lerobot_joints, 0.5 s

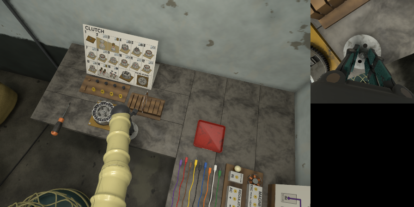R joints 136 34 23 100 -52 -55 -114, 761 -316 31, 0 0 -100, -57 -82 0, 26. Torso joints 480. Base. Camera 543 -581 1071, 37 17 -91, 41 -91 0
{"j1.pos": 136.0, "j2.pos": 34.0, "j3.pos": 23.4, "j4.pos": 100.2, "j5.pos": -52.0, "j6.pos": -54.9, "j7.pos": -114.0, "grip.pos": 23, "t1.pos": 479.9, "forward.pos": 0.0, "left.pos": 0.0, "turn_left.pos": 0.0}

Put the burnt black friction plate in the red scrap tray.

{"j1.pos": 138.6, "j2.pos": 34.0, "j3.pos": 23.7, "j4.pos": 99.8, "j5.pos": -50.4, "j6.pos": -57.6, "j7.pos": -114.5, "grip.pos": 59, "t1.pos": 479.9, "forward.pos": 0.0, "left.pos": 0.0, "turn_left.pos": 0.0}
